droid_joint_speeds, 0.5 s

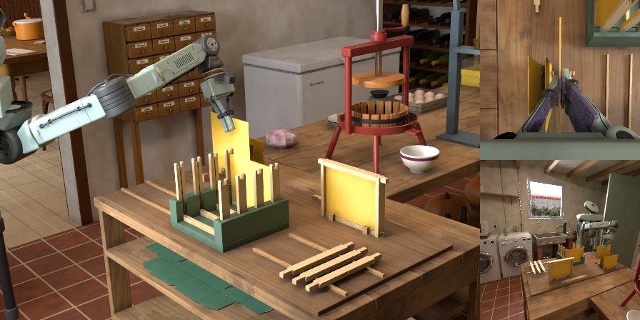R joints 31 112 -85 72 -95 105 100, 859 -5 1024, 21 -36 -91, -87 -49 -2, 1. Torso joints 615. Base. Camera 578 -2023 1583, 14 94 -31, 99 -16 -5

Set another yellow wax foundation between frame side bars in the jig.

[-0.10, 0.15, -0.06, -0.84, -0.07, -0.01, -0.77, 1.00, 0.000, 0.000, 0.000, 0.000]
